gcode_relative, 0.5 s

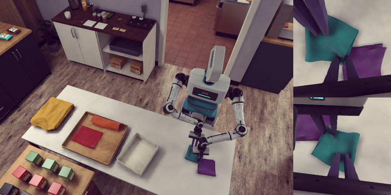R 459 51 20, 54 6 -84, 10 -99 0, 13. L 540 119 19, 16 7 -98, -30 96 2, 19. Base. Camera 1354 -13 1721, -59 -25 -77, -39 92 -1

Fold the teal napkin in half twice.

T2 G91 G1 X-0.3 Y-0.7 Z9.9 A-0.1 B-0.2 C0.0 S17.3
